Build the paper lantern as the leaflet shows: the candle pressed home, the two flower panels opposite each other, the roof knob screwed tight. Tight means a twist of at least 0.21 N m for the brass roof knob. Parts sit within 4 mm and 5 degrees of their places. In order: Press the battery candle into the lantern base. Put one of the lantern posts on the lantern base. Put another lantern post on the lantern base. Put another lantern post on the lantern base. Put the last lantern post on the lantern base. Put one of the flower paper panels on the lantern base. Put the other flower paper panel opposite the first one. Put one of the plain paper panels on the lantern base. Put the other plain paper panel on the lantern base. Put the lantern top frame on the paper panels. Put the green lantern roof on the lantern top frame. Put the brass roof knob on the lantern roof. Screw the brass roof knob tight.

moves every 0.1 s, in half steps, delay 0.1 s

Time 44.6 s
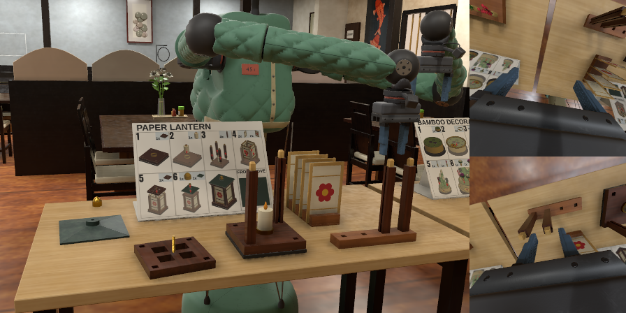C512 R601554539500600500404500473042e479480571 L647525598500600501404500472110e703521698

R497508502
R497520502
R497538502
R500550503
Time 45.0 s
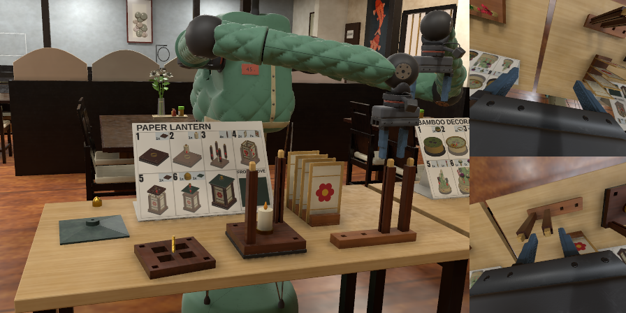C512 R601557539500600500404500473042e479481571 L647525599500600501404500472110e703521698

R500562503
R500562503e527540503
R497548502
R497528502
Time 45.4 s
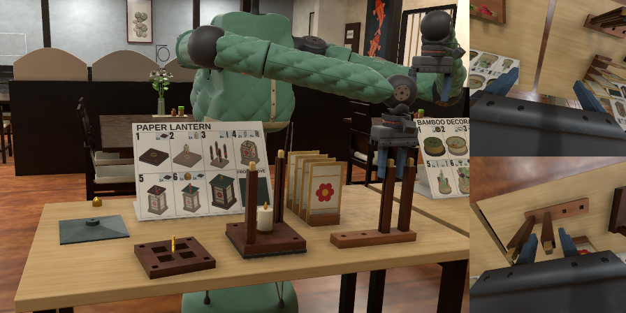C512 R601571540499600501404500473042e480488571 L647525598500600501404500472110e703521698

R495514504
hold
hold
R498496501500500500460
R498496501500500500460
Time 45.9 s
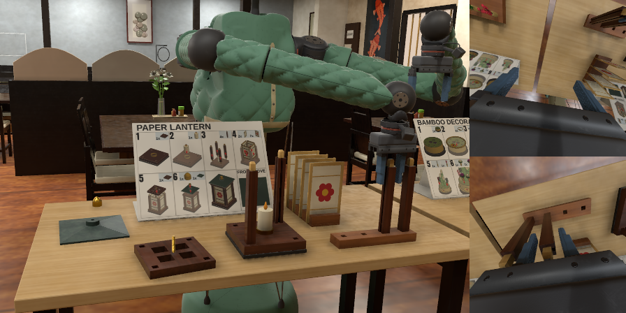C512 R601574540500600500404500473042e480490571 L647525599500600501404500472110e703520698

R498496501500500500460
hold
R497496502500500500478
hold
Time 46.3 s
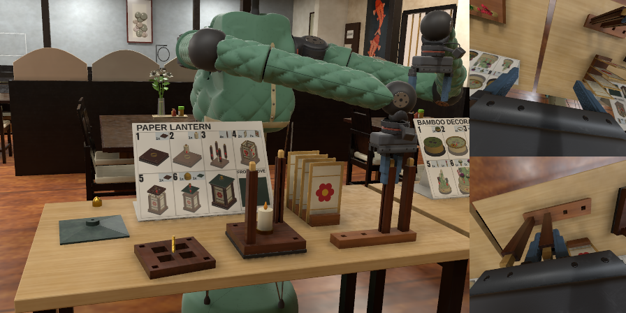C512 R601574540499600501404500473021e481490571 L647525598500600501404500472110e703520698

R496494501
R497486500
R498472501
R497450502
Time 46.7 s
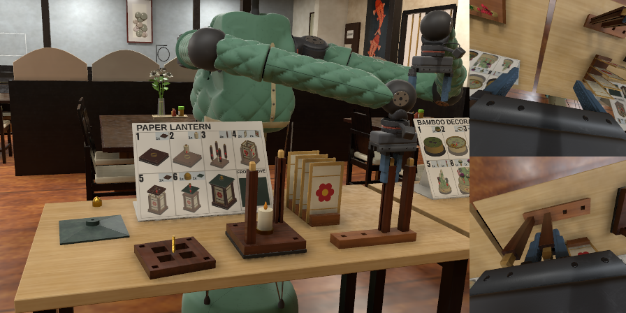C512 R601572540499600501404500473021e480489571 L647525598500600501404500472110e703520698

R494436502
R483440498
R468454491
R443476480
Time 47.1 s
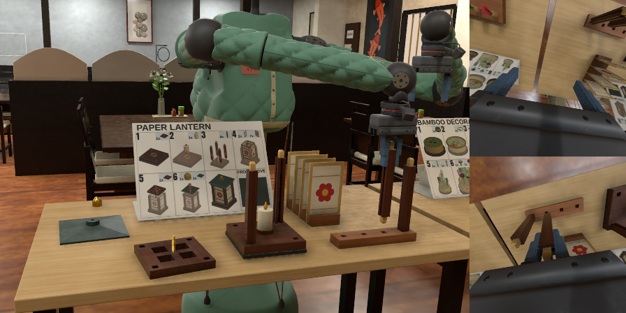C512 R599561539499600500404499473021e478484571 L647525599500600501404500472110e703520698

R421492471
R405498469
R395498469e429504498
R387496472e417502502
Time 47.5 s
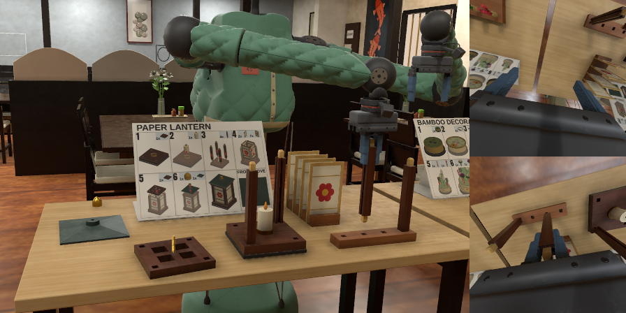C512 R582560533500600500404500473021e465482570 L646525598500600501404500472110e703520698

R387494475e416506505
R387494472e419504508
R393496470
R396498470
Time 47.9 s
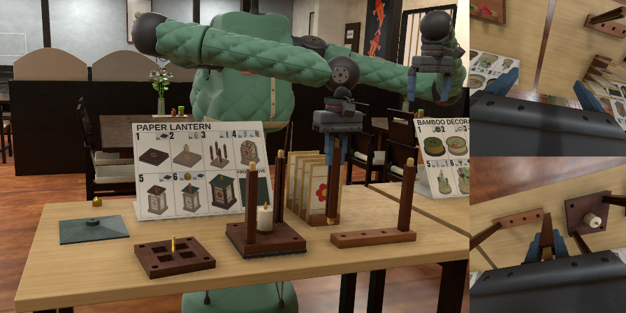C512 R559559527500600500404500473021e444481571 L646524599500600500404500472110e704520698

R401500474
R420502480
R445506486
R472510493
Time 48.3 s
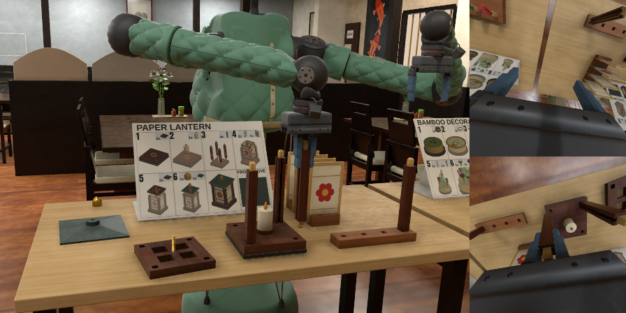C512 R541560521500600501404500473021e428482574 L646524598500600501404500472110e704520699

R488510497
R497508500
hold
R498500501
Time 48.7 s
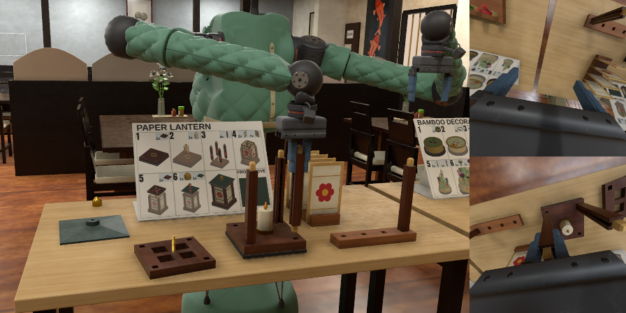C512 R538562520499600501404499473021e426483575 L647525598500600501404500472110e704520699

hold
hold
hold
hold
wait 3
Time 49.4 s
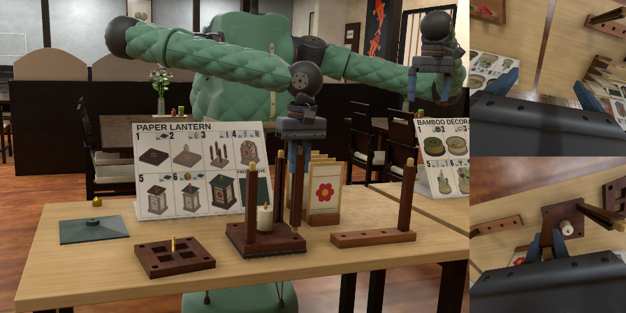C512 R538563520499600501404499473021e426483575 L647525598500600501404500472110e704520699

hold
R501506502
R504516502499502498500
R502526503
R500532503e522518493
R497530502
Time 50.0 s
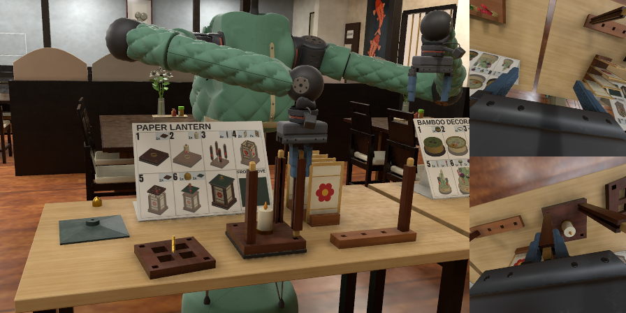C512 R539566520500600500404500474021e426485574 L647525598500600501404500472110e704520699

R500524503
R498512504
hold
hold
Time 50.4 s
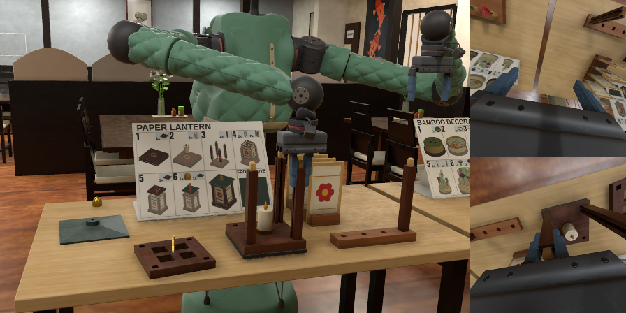C512 R539571520499600500404499474021e427486574 L646525598500600501404500472110e704521698

hold
R498502501502500499520
hold
hold
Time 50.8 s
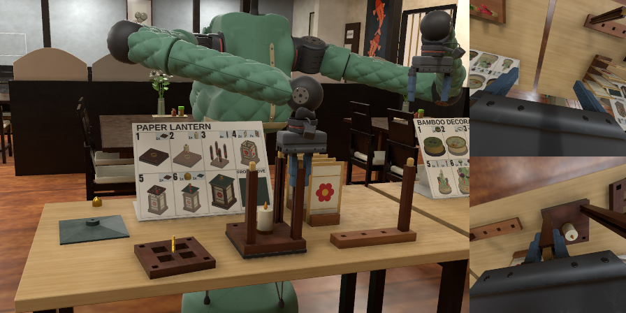C512 R539571520499600499404499474025e427486574 L647525598500600501404500472110e704521698

hold
R497494502
R497484502
R497470500
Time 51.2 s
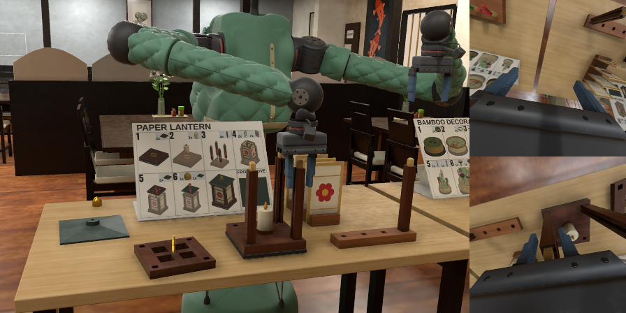C512 R539572520500600500404500474041e427487574 L647525598500600501404500472110e704521698

R497446500
R499426498
R500412500
R505416504
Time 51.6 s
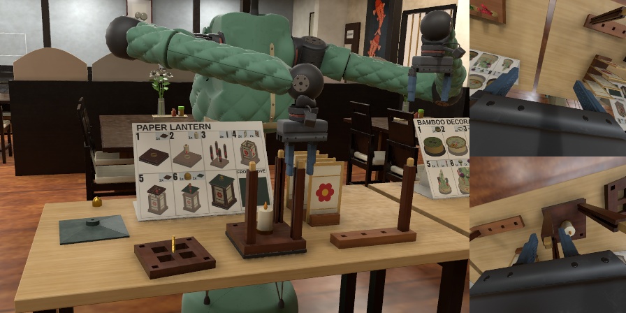C512 R539562520500600500404500474041e426482575 L647525598500600501404500472110e704521698

R526438511
R553460518e558486487
R578484524e581494482
R594492530
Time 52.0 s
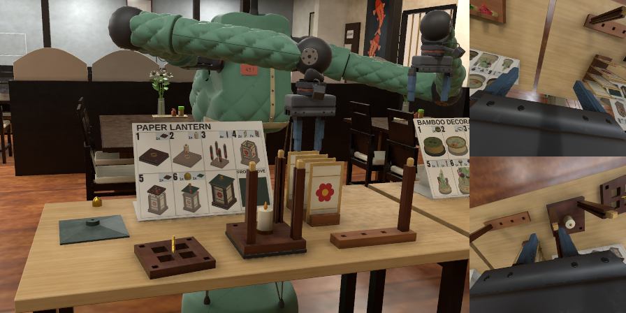C512 R545549522500600500404500473041e430477574 L646524599500600501404500472110e704521699

R603498538
R604496540
R603496538
R599496533e607508493
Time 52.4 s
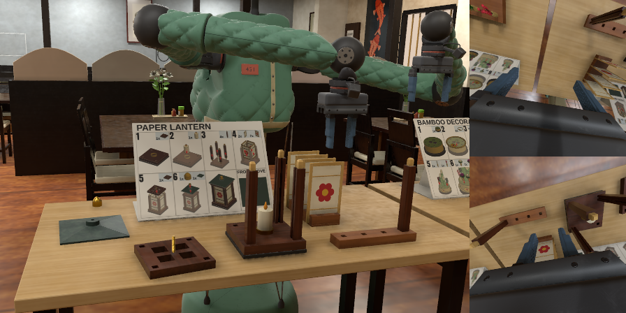C512 R567548528500600500404500474041e448476571 L647525598500600501404500472110e704521698

R601494535e608506497
R600492541e606508501
R601494542e608514505
R600496538e609514509
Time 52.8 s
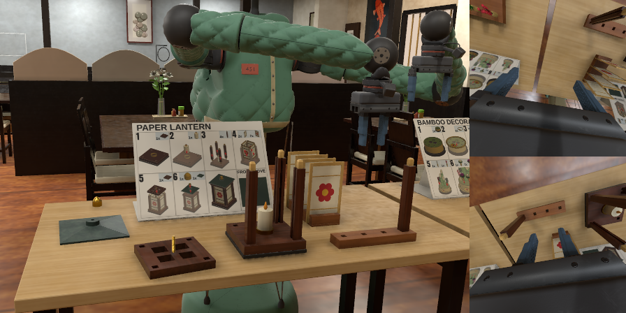C512 R588548536500600500404500474041e467475571 L647525598500600501404500472110e703520698

R594506532
R585514527
R564522520
R540524510
